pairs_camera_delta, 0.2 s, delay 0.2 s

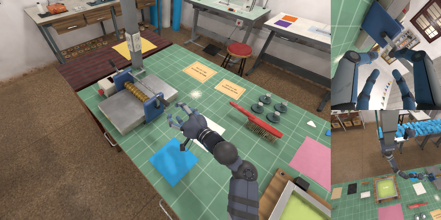R 53 10 648, -52 -48 71, -11 -78 -62, 51, tips 0 -34 147, 36 0 146, 0 33 146, -32 -1 146. Base. Head -44 51. Camera 1550, 0 -63 -78

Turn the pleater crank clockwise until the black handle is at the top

position x=+22 y=+18 z=-14 rotation rx=+0.0 ry=-0.2 rz=-0.2 grip=+25 thumb thumb_x=+0 thumb_y=-13 thumb_z=+0 index index_x=+12 index_y=+0 index_z=+0 middle middle_x=+0 middle_y=+13 middle_z=+0 ring ring_x=-14 ring_y=+0 ring_z=+0 | base forward=+0 left=+0 turn_left=+0.0
